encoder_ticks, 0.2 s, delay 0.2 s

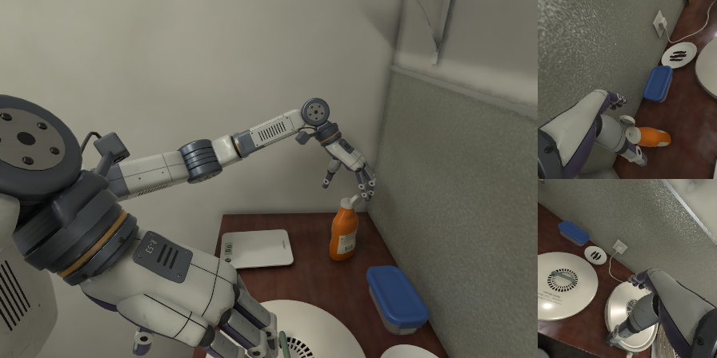R joints 119 36 -78 119 -92 99 -98, 443 -85 370, 0 0 -100, 100 0 0, 96, tips 15 -12 123, 21 106 124, 4 106 125, -13 107 122, -28 104 102. L joints 84 43 -48 47 77 -81 -38, 712 433 248, 4 8 -100, -84 55 0, 96, tips 15 12 123, 21 -106 124, 4 -106 125, -13 -107 122, -28 -104 102. Torso joints 745. Base. Camera 509 -273 644, 0 89 -45, 100 0 -1
3401,2459,1155,3403,996,3175,935,96,15,-12,123,21,106,124,4,106,125,-13,107,122,-28,104,102,2998,2540,1504,2580,2928,1132,1621,96,15,12,123,21,-106,124,4,-106,125,-13,-107,122,-28,-104,102,745,0,0,2048

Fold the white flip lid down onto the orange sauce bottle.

3401,2459,1155,3403,996,3175,935,96,15,-12,123,21,106,124,4,106,125,-13,107,122,-28,104,102,2964,2587,1525,2600,2947,1132,1589,96,15,12,123,21,-106,124,4,-106,125,-13,-107,122,-28,-104,102,745,0,0,2048
